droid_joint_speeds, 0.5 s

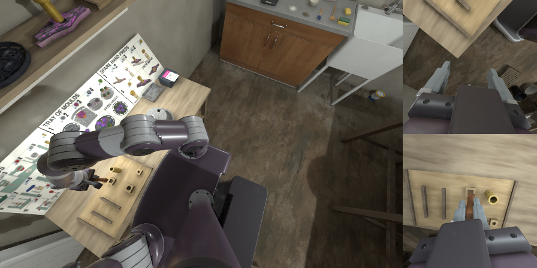R joints -39 57 19 65 -10 29 32, 489 140 169, 20 6 -98, 27 -96 0, 17. L joints 47 30 30 109 0 10 -109, 277 424 183, 0 0 -100, -88 -47 0, 80. Torso joints 858. Base. Camera -35 -48 908, 14 -34 -93, -92 -39 0

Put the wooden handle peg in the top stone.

[0.30, -0.66, 0.20, 0.65, 0.09, -0.21, -0.37, 1.00, 0.00, 0.00, 0.00, 0.00, 0.00, 0.00, 0.00, 0.15, 0.000, 0.000, 0.000, 0.000]
